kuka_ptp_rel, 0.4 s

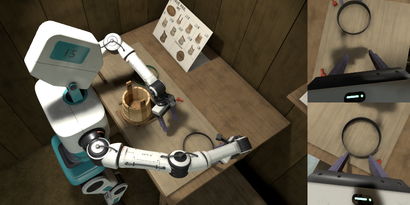R joints 91 45 -109 38 -57 90 -120, 540 -423 30, -13 34 -93, 94 34 -1, 80. L joints 105 -6 -112 80 -73 50 11, 449 -173 64, 12 -33 -94, -94 -34 0, 80. Torso joints 381. Base. Camera 2 -705 1299, 30 47 -83, 84 -54 0

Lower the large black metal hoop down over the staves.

R: PTP_REL {A1 3.74, A2 4.42, A3 -3.37, A4 15.45, A5 0.61, A6 -5.66, A7 8.77}
L: PTP_REL {A1 -0.51, A2 -0.42, A3 -0.25, A4 -0.52, A5 -0.26, A6 -0.24, A7 -0.02}
